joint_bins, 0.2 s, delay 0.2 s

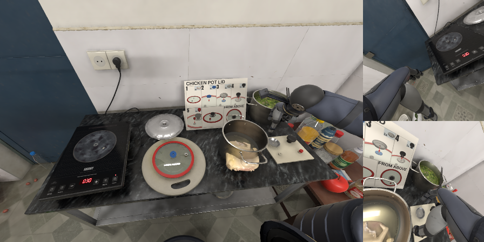R joints 97 100 -95 122 55 -80 73, 409 -523 168, 0 0 -100, 67 -74 0, 70, tips 14 4 124, 24 89 126, 6 89 125, -10 40 66, -21 39 59. L joints 58 124 -61 131 95 -43 15, 339 457 213, 0 0 -100, -100 0 0, 96, tips 15 12 123, 21 -106 124, 4 -106 125, -13 -107 122, -28 -104 102. Torso joints 610. Base. Head -18 43. Camera 129 -26 577, 69 -23 -68, -31 -95 0

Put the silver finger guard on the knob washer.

118 122 118 112 117 133 155 184 128 128 128 128 128 128 128 128 128 128 128 128 128 128 128 128 128 128 128 128 128 128 255 128 128 128 128 128 128 128 128 128 128 128 128 128 128 128 128 128 128 128 128 128
